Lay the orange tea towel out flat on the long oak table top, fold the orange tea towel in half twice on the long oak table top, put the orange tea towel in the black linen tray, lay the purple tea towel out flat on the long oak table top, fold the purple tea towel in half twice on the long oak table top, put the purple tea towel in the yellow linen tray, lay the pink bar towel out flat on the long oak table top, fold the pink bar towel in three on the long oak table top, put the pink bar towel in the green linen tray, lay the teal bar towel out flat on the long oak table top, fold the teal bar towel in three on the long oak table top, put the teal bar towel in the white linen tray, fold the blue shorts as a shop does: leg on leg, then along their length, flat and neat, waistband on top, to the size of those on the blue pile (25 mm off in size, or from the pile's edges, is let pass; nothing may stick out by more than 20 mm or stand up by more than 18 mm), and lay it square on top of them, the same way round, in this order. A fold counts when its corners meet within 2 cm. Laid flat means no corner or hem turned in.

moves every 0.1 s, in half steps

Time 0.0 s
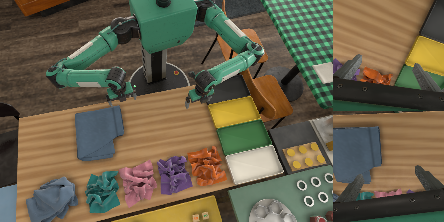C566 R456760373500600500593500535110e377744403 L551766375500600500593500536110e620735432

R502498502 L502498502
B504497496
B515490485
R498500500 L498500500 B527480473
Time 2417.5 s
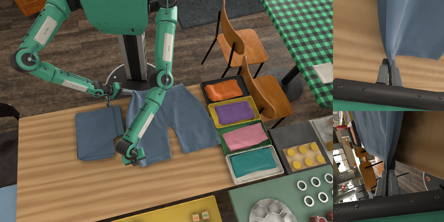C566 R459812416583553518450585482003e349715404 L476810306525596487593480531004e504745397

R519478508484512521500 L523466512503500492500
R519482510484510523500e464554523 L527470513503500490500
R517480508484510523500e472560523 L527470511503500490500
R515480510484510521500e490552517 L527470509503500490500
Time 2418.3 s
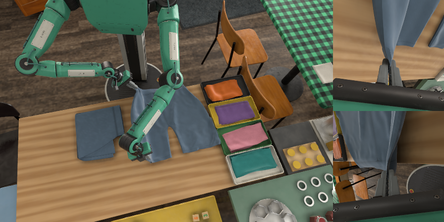C566 R467803419564576490425560474003e345733410 L488796310534593489591470530004e518743397

R527476511483508512500 L537460514497500506500
R525476511483508512500 L535458513497500506500
R523476512483508512500 L533458513500500504500
R525476511483508510500 L533458513500500504500
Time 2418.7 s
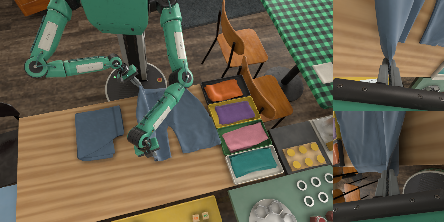C566 R473798421556579477418550472003e356735406 L495788313530595488592475530004e529743398

R525476509483506510500 L533458513497500506500
R523476510483506512500 L537460516497500506500
R521476510485506513500 L537462516500500504500
R513484509491506507500 L521474510500500502500
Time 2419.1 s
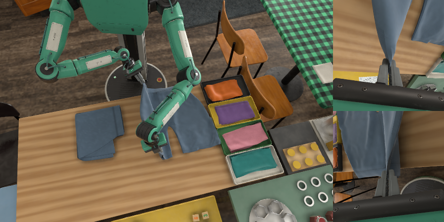C566 R478793422548580465413539470003e369734402 L503780315526596487593479530004e539742400

R504492504496502504500 L506488505
hold
hold
hold
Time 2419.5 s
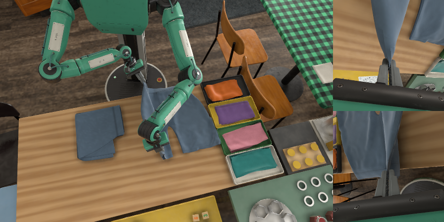C566 R478792422547580463412537471003e372734402 L504779316526596487593479530004e539742401

hold
L498498502
hold
hold
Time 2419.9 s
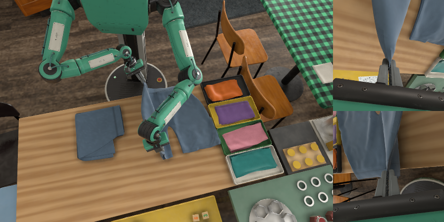C566 R479792422547580463412537470003e372734402 L504779316526596487593479530004e539742401

hold
hold
hold
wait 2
R500498502 L502496504
